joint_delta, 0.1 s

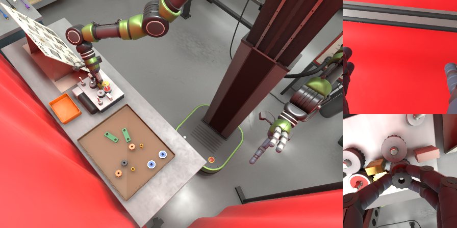R joints 49 29 50 31 -101 56, 450 -570 941, -1 -2 -100, -26 -97 3, 16, tips 0 -17 145, 12 17 146, -12 16 146. L joints -7 -55 140 -11 -32 13, 359 213 1216, 100 0 7, 7 0 -100, 126, tips 0 75 145, 12 -74 147, -12 -74 147. Torso joints 840. Base. Camera 715 82 1857, -36 -24 -90, -66 74 7

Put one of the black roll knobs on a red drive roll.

R512421625573659791485t500517493i500484494m500484494 L504500500506501493500i500500500m500500500 B500500500
